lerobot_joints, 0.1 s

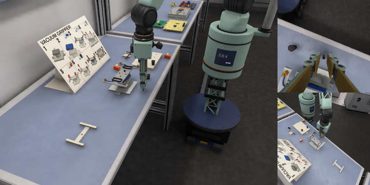R joints 28 45 100 1 35 46, 735 -379 51, 0 0 -100, 97 26 1, 24. Torso joints 155. Base. Camera 1628 -59 682, -75 -29 -59, -36 93 0
{"j1.pos": 28.4, "j2.pos": 45.2, "j3.pos": 99.8, "j4.pos": 0.6, "j5.pos": 34.9, "j6.pos": 46.3, "grip.pos": 14, "t1.pos": 155.0, "forward.pos": 0.0, "left.pos": 0.0, "turn_left.pos": 0.0}

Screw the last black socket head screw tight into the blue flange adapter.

{"j1.pos": 28.4, "j2.pos": 45.3, "j3.pos": 99.7, "j4.pos": 0.6, "j5.pos": 35.0, "j6.pos": 46.3, "grip.pos": 0, "t1.pos": 155.0, "forward.pos": 0.0, "left.pos": 0.0, "turn_left.pos": 0.0}
